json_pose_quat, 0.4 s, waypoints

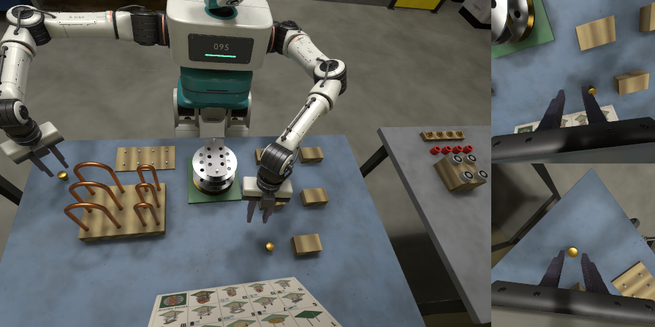R 410 -527 70, 0 0 -100, -66 75 0, 37. L 631 99 124, 20 -2 -98, 9 100 0, 37. Base. Camera 898 -77 872, -52 18 -84, 11 98 15
{"right": {"position": [0.410, -0.527, 0.070], "rotation": [0.001, 0.354, -0.935, 0.002], "gripper": 0.037}, "left": {"position": [0.631, 0.099, 0.124], "rotation": [0.099, 0.045, 0.994, -0.006], "gripper": 0.037}, "base": [0.000, 0.000, 0.000]}

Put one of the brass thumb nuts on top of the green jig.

{"right": {"position": [0.411, -0.528, 0.069]}, "left": {"position": [0.687, 0.154, 0.063], "rotation": [0.139, 0.065, 0.988, -0.011]}}
